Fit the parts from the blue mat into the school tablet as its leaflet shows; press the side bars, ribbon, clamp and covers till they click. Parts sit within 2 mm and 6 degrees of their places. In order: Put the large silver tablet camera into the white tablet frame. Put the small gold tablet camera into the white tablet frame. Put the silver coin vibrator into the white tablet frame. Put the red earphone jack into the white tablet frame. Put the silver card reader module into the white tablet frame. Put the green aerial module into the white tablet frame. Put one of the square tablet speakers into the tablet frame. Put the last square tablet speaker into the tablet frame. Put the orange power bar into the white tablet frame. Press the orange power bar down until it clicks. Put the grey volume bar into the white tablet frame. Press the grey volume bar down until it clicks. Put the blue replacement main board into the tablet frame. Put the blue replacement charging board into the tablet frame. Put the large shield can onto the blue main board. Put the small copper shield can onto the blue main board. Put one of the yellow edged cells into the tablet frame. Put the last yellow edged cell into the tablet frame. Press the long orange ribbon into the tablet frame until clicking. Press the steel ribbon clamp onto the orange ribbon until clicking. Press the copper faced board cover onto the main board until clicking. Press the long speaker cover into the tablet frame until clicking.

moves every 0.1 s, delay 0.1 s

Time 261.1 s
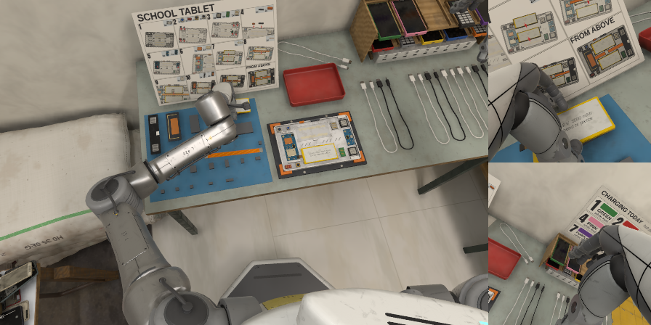C569 R609619366500600500494500600104t509490633i525612635m507613635r489613631e671607291 L491729393524597505512503401028t515480622i516419624m507452572r489455564e423681297

L499494499t500492499r500499497
Lt500492499m500500498
Lt500492499i501508498
Lt500492499m500500499r500500499
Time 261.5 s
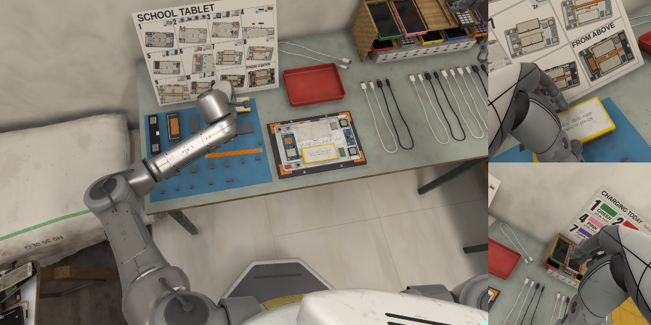C569 R609619366500600500494500600104t509490633i525612635m507613635r489613631e671607292 L491727393524597505512502401029t515480623i517419624m507452569r489454561e422679297

Lt500492498
Lt500492498
Lt500492498
Lt500492498
L501498499t500492498
L507496497t500492499
